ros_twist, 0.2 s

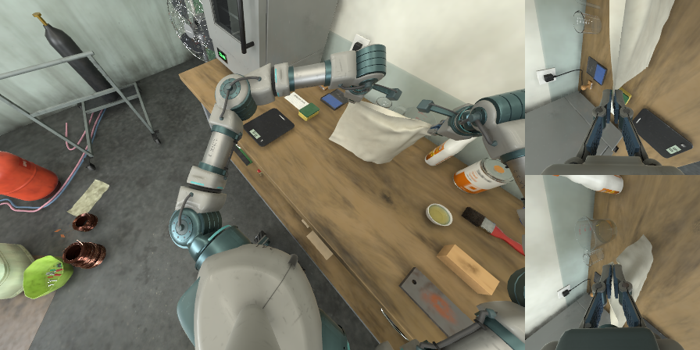R 711 -109 1174, 60 8 -79, -79 -11 -61, 2. L 676 149 1173, 60 8 -79, -79 -11 -61, 3. Base. Camera 85 43 1588, 34 31 -89, 66 -75 0

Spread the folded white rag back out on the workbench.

right_twist: {linear: {x: -0.145, y: -0.026, z: -0.116}, angular: {x: 0.00, y: 0.01, z: 0.01}}
right_gripper: {position: 0.000}
left_twist: {linear: {x: -0.145, y: -0.019, z: -0.111}, angular: {x: 0.00, y: 0.00, z: 0.00}}
left_gripper: {position: 0.005}
cmd_vel: {linear: {x: 0.000, y: 0.000}, angular: {z: 0.00}}
